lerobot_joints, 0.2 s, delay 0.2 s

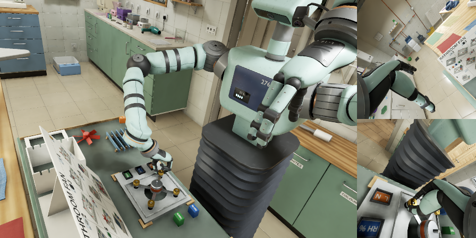R joints 75 43 -94 90 144 -78 -81, 363 -105 905, 0 -1 -100, -86 50 -1, 7, tips 13 25 104, 13 52 105, 6 36 61. L joints 106 75 -62 90 123 -110 76, 511 268 1368, 0 0 -100, -100 0 0, 81, tips 13 10 103, 18 -89 104, 3 -90 105. Torso joints 337. Base. Camera 797 367 1512, -62 -61 -51, -75 65 14
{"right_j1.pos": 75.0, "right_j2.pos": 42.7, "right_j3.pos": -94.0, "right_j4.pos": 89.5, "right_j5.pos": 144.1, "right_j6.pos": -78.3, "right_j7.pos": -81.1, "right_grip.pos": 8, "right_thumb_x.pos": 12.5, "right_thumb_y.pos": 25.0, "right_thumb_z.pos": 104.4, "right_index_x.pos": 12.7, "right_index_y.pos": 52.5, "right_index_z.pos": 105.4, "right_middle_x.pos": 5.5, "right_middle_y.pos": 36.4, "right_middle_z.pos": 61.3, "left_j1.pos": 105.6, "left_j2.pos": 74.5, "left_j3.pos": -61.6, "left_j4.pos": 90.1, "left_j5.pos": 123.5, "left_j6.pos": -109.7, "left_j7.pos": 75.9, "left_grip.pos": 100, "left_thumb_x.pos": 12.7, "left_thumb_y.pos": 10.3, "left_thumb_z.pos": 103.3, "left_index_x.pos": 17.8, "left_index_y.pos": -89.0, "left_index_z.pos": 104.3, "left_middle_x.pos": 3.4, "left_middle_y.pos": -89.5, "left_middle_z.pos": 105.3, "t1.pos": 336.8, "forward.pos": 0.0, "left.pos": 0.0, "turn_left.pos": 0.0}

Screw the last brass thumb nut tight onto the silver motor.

{"right_j1.pos": 73.4, "right_j2.pos": 53.3, "right_j3.pos": -96.7, "right_j4.pos": 102.1, "right_j5.pos": 130.3, "right_j6.pos": -45.5, "right_j7.pos": -59.2, "right_grip.pos": 0, "right_thumb_x.pos": 15.0, "right_thumb_y.pos": 44.2, "right_thumb_z.pos": 97.3, "right_index_x.pos": 16.8, "right_index_y.pos": 32.3, "right_index_z.pos": 97.3, "right_middle_x.pos": 5.5, "right_middle_y.pos": 36.5, "right_middle_z.pos": 56.9, "left_j1.pos": 105.6, "left_j2.pos": 74.3, "left_j3.pos": -61.6, "left_j4.pos": 89.9, "left_j5.pos": 123.4, "left_j6.pos": -109.7, "left_j7.pos": 75.8, "left_grip.pos": 100, "left_thumb_x.pos": 12.7, "left_thumb_y.pos": 10.3, "left_thumb_z.pos": 103.3, "left_index_x.pos": 17.8, "left_index_y.pos": -89.0, "left_index_z.pos": 104.3, "left_middle_x.pos": 3.4, "left_middle_y.pos": -89.5, "left_middle_z.pos": 105.2, "t1.pos": 336.8, "forward.pos": 0.0, "left.pos": -0.1, "turn_left.pos": 0.0}
